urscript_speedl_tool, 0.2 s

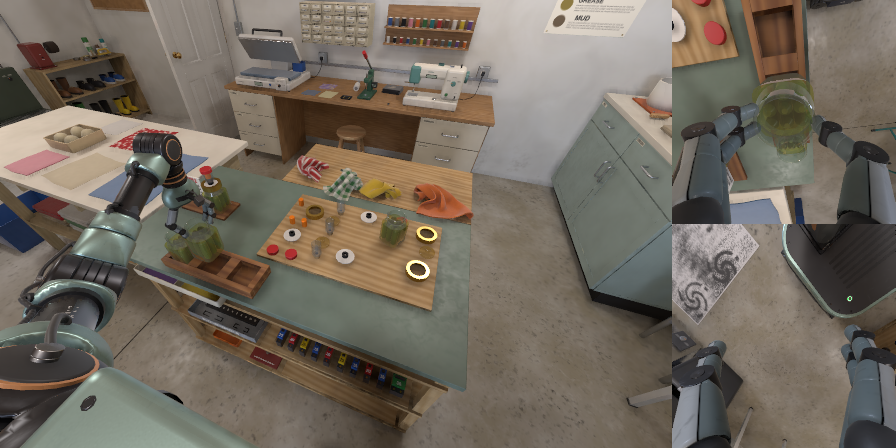R 282 949 -194, -3 98 -18, -50 15 85, 126, tips 0 -75 146, 12 74 147, -12 74 147. L -395 519 539, 0 100 0, -54 0 -84, 56, tips 0 38 145, 12 -35 147, -12 -34 146. Base. Camera 1588, 0 69 72, 100 0 0

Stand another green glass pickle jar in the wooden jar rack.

speedl(in_tool([0.001, 0.001, -0.001, 0.00, 0.00, 0.00]), a=5) # right
rq_move(0) # right
set_thumb([0.000, 0.000, 0.000]) # right
set_index([0.000, 0.000, 0.000]) # right
set_middle([0.000, 0.000, 0.000]) # right
speedl(in_tool([-0.003, 0.000, 0.002, 0.00, 0.00, 0.00]), a=5) # left
rq_move(173) # left
set_thumb([0.000, 0.000, 0.000]) # left
set_index([0.000, 0.000, 0.000]) # left
set_middle([0.000, 0.000, 0.000]) # left
set_base([0.001, -0.002, 0.00])
